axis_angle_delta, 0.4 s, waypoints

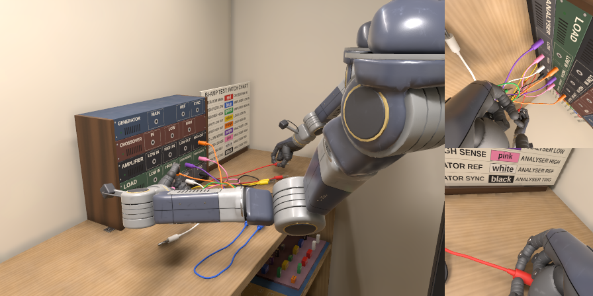R 353 -632 849, 29 20 -94, 57 -82 0, 2, tips 18 34 106, 21 57 108, 6 46 63, -10 43 55, -22 42 50. L 517 -117 991, -4 -91 41, -13 41 90, 11, tips 18 -28 106, 17 -66 108, 7 -43 75, -10 -40 66, -21 -39 59. Base. Camera 150 662 1311, 30 -91 -28, -95 -31 -1

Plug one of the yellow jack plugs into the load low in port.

right position: -0.6 -1.0 -1.8; rotation: 0.01 0.01 1.00 7.0; gripper: 0.0; thumb: 0.1 0.6 -0.3; index: -0.1 -0.8 -0.4; middle: 0.0 0.0 0.0; ring: 0.0 0.0 0.0; little: 0.0 0.0 0.0
left position: 0.0 0.0 0.0; gripper: 1.2; thumb: 0.0 0.0 0.0; index: 0.0 0.0 0.0; middle: 0.0 0.0 0.0; little: 0.0 0.0 0.0
